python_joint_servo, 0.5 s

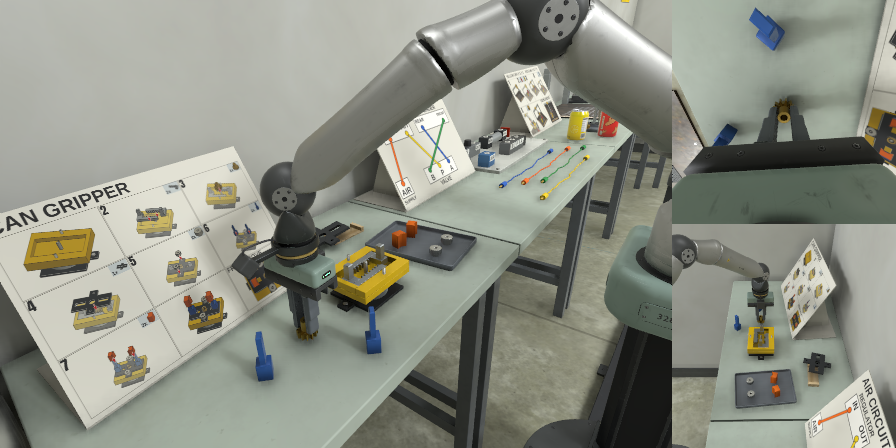R joints 42 50 -6 77 6 53 129, 483 -445 833, 0 0 -100, 5 -100 0, 17. Torso joints 478. Camera 804 -42 1229, -65 -64 -41, -67 73 -8
arm.servo_j([0.728, 0.879, -0.100, 1.337, 0.098, 0.928, 2.244])
arm.gripper.move(0.017)
torso.move(0.478)

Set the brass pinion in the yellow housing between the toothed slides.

arm.servo_j([0.811, 0.664, -0.082, 1.478, 0.061, 1.004, 2.104])
arm.gripper.move(0.000)
